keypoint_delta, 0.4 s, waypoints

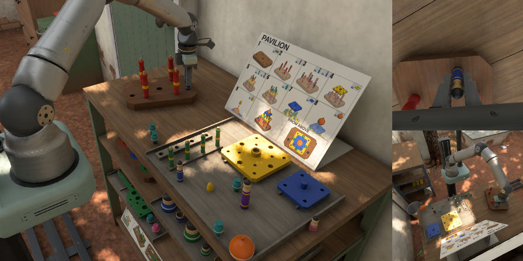R -30 606 1158, 0 100 0, 23 0 -97, 16. Base. Camera 1533, 0 59 81, 100 0 0

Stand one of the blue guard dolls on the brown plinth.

R500503500502501495499501504 B500500500
